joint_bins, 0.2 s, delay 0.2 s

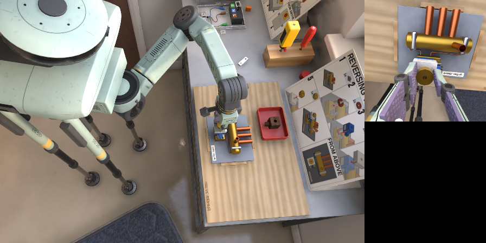R joints -63 106 63 121 62 103 94, 580 -15 105, 0 0 -100, 34 -94 0, 28. Torso joints 558. Base. Camera 510 -438 1053, -7 39 -92, 98 17 0

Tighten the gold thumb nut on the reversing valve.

130 123 126 129 131 132 155 45 129 128 128 128
